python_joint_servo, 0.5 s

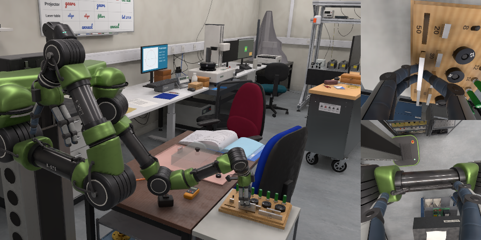R joints 2 78 132 1 111 -1, 252 -229 1261, 0 0 -100, 100 0 0, 126, tips 0 -75 146, 12 74 147, -12 74 147. L joints 22 28 90 -31 -94 -115, 616 478 803, 20 -5 -98, -3 100 -6, 3, tips 0 10 144, 12 -10 146, -12 -10 146. Torso joints 469. Base. Camera 978 -836 1586, -45 84 -29, 88 48 3
right.servo_j([0.036, 1.358, 2.300, 0.026, 1.929, -0.018])
right.gripper.move(0.126)
right.move_thumb(0.000, -0.075, 0.146)
right.move_index(0.012, 0.074, 0.147)
right.move_middle(-0.012, 0.074, 0.147)
left.servo_j([0.383, 0.493, 1.575, -0.535, -1.642, -1.999])
left.gripper.move(0.003)
left.move_thumb(0.000, 0.010, 0.144)
left.move_index(0.012, -0.010, 0.146)
left.move_middle(-0.012, -0.010, 0.146)
torso.move(0.469)
base.move(0.000, 0.000, 0.000)

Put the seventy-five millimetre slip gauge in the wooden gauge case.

left.servo_j([0.401, 0.507, 1.544, -0.493, -1.666, -2.010])
left.gripper.move(0.000)
left.move_thumb(0.000, -0.013, 0.132)
left.move_index(0.012, 0.010, 0.136)
left.move_middle(-0.012, 0.009, 0.137)
